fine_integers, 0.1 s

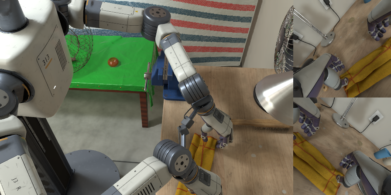R 591 -248 453, -8 0 -100, 99 -6 -8, 31, tips 15 24 124, 21 70 125, 4 70 125, -12 71 121, -28 72 109. L 627 -72 454, -8 2 -100, -96 28 8, 31, tips 15 -24 124, 21 -70 125, 4 -69 125, -12 -70 122, -28 -72 109. Base. Camera 508 -594 1252, -12 65 -75, 99 13 -4
59052,-24754,45252,-22441,-21126,847,3067,1495,2414,12416,2097,6984,12549,401,6978,12550,-1248,7065,12142,-2796,7174,10909,62684,-7152,45396,18494,-24732,-985,3086,1523,-2365,12419,2064,-6963,12513,397,-6938,12486,-1223,-6994,12165,-2764,-7197,10927,0,0,0

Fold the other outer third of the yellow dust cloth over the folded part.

59131,-24854,45311,-22532,-20979,881,3089,1513,2381,12489,2094,7012,12547,405,6948,12561,-1246,7072,12139,-2791,7193,10909,62727,-7119,45351,18512,-24661,-1016,3106,1537,-2396,12420,2062,-6970,12511,399,-6945,12482,-1220,-7001,12161,-2750,-7192,10916,6,0,-1
